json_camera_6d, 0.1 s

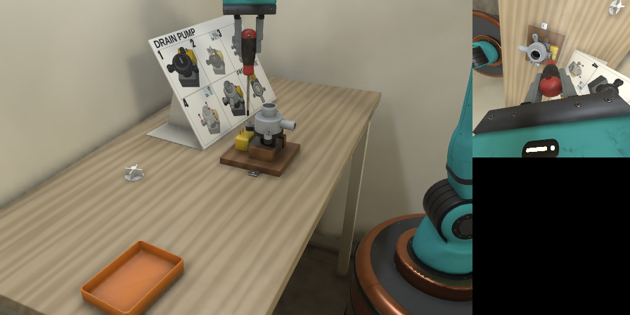R 27 -245 986, 0 88 47, -100 2 -4, 32. Camera 526, 0 -88 -48
{"arm": {"position": [0.027, -0.245, 0.986], "rotation": [0.045, 0.473, -0.880, -0.999, 0.024, -0.039], "gripper": 0.032}}

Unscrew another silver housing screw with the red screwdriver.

{"arm": {"position": [0.030, -0.244, 0.993], "rotation": [-0.586, 0.389, -0.711, -0.810, -0.269, 0.521], "gripper": 0.022}}
